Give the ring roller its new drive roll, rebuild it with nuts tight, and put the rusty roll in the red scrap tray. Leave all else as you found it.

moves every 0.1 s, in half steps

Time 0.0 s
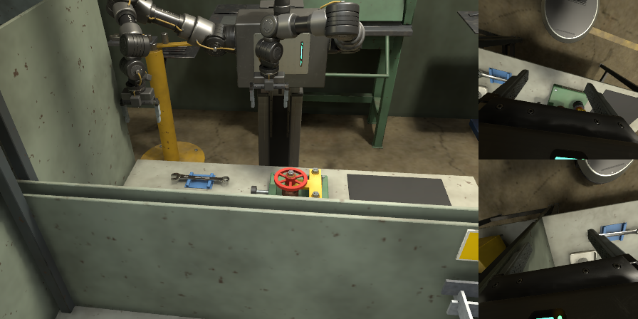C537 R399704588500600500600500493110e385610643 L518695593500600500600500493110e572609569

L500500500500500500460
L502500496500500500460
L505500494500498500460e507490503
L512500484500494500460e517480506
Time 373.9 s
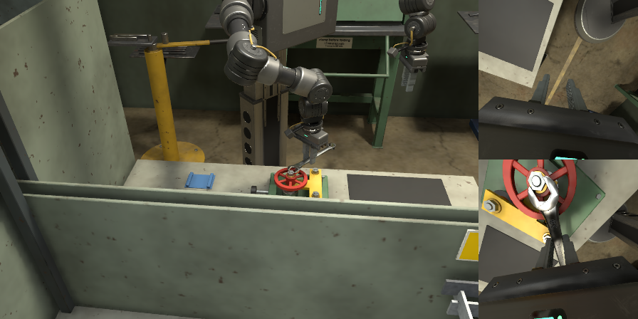C537 R550719538500600500436500577019e498620524 L636673578500600500494500600033e657573629

R504502486499510502500
R506502487500510500500
R503500493499506497500
hold
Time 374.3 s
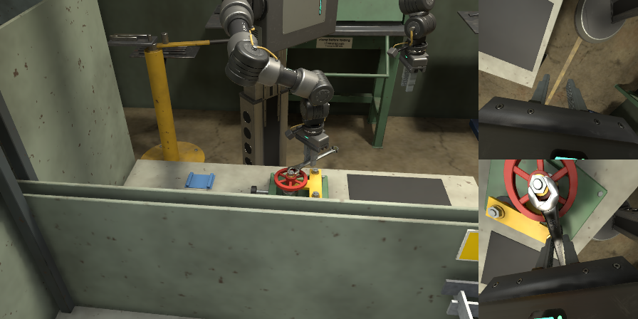C537 R550720536500600500441500581019e499621524 L636673578500600500494500600033e657573629

hold
R503498499500500500500
hold
hold
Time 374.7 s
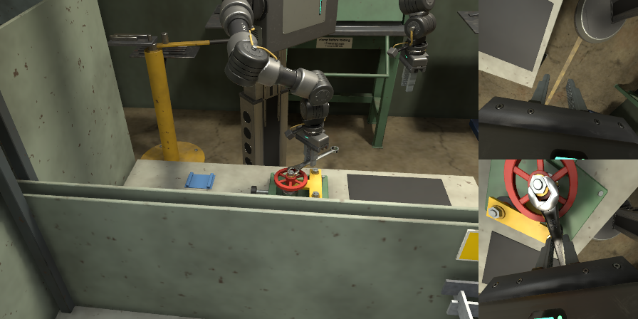C537 R550720536500600500442500581019e499621524 L636673578500600500494500600033e657573629

R496498500500494500500
R492498498500490500500
R492500494
R496500489500500500500
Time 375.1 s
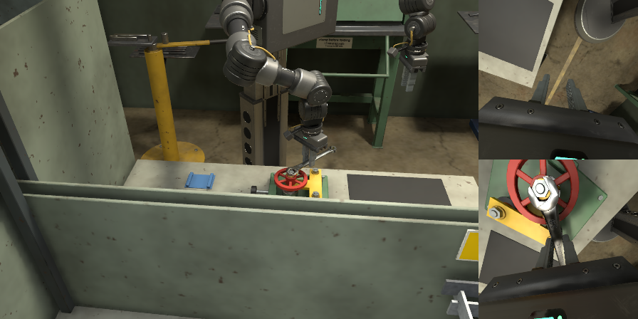C537 R549720535500600500439500579019e498621524 L636673578500600500494500600033e657573629

R503500484500514500500
R510498478500528500500
R517498468500546500500e511500501
R518498456498562499500e511498501
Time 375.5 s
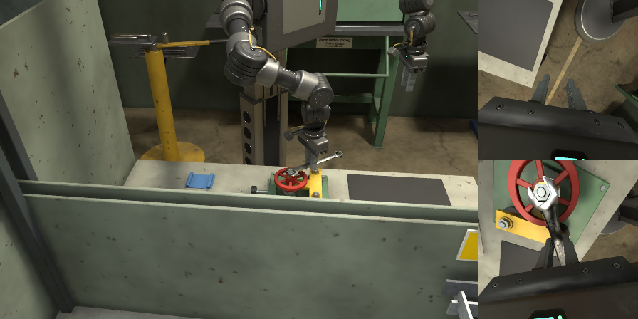C537 R551720531500600501460499591019e498621524 L636673578500600500494500600033e657573629

R517502444497574501500
R513504440497580501500
R504504438498580499500
R498502442498576499500
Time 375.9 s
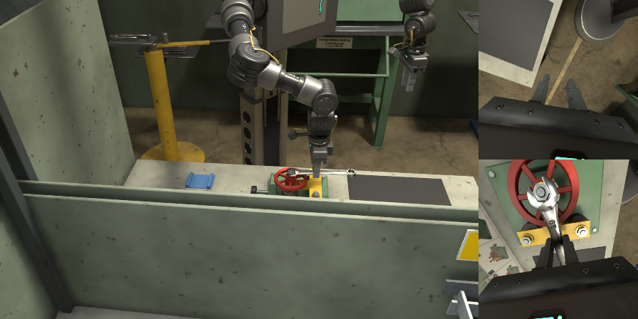C537 R553720520500600501513499599019e500623525 L636673578500600500494500600033e657572629

R491502447498568499500
R488502455497558501500
R486500463497546501500
R488500473497534501500
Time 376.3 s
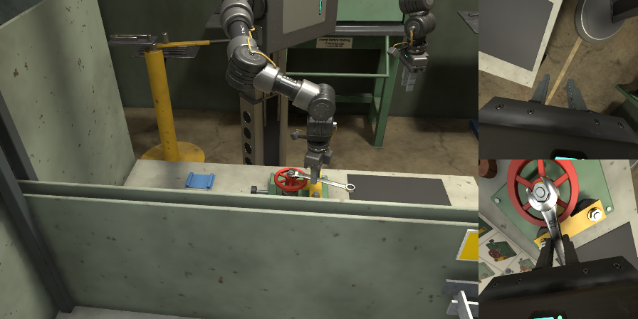C537 R551720513500600501548499588019e498625525 L636673578500600500494500600033e657572629

R491500482497520501500
R494500489
hold
hold
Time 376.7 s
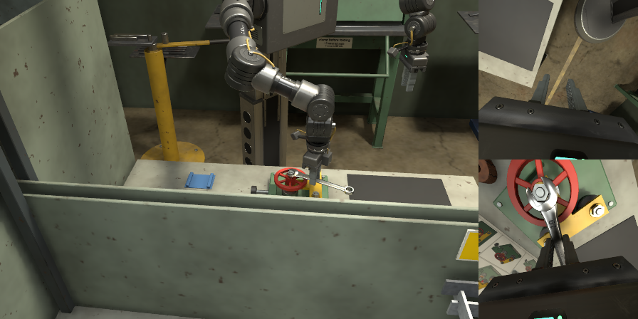C537 R551720512500600501552499585019e498625525 L637673578500600500494500600033e657572629

R492502488497510501500
R490502484497516501500
R488502483499518502500
R489502486499516502500e498494499
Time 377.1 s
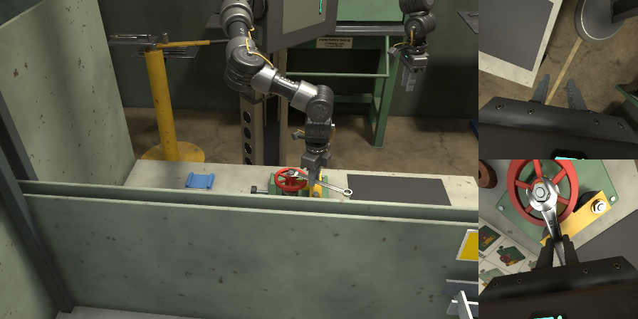C537 R550720510501600501559499581019e497625525 L637673578500600500494500600033e657572629

hold
hold
R493502492
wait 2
R492502490499510502500
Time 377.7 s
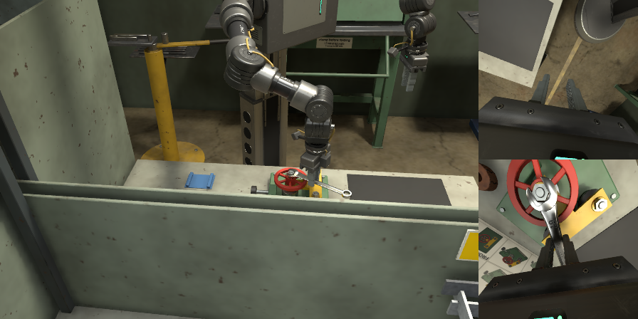C537 R550720510501600500561499579019e497625525 L637673578500600500494500600033e657573629

R489502486499516502500
R487502485499518502500
R486502487497516501500
R490502489497512501500
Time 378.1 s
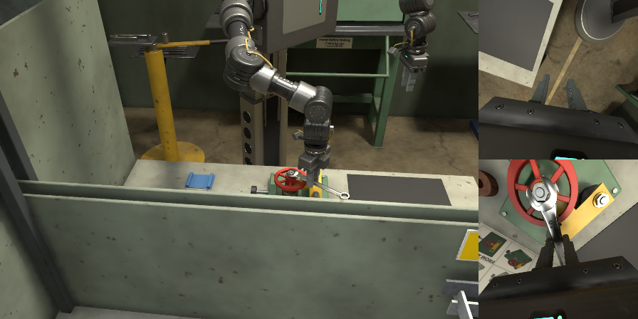C537 R549720509501600500567499574019e496625525 L637673578500600500494500600033e657573629

R491502491
hold
R492502494499504502500
hold
R495502497499498502500
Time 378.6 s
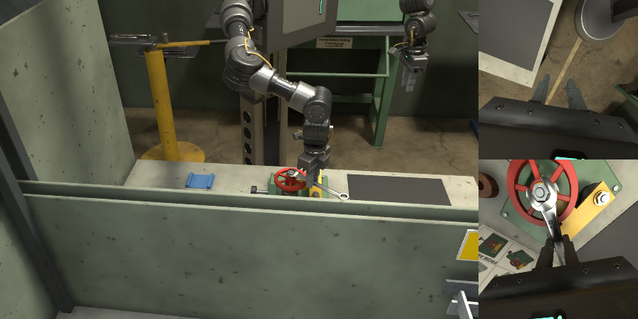C537 R549720508501600500569499573019e496625525 L637673578500600500494500600033e657573629

R501502503499488502500
R505502504499484502500
R507498503
R512496497500496500500
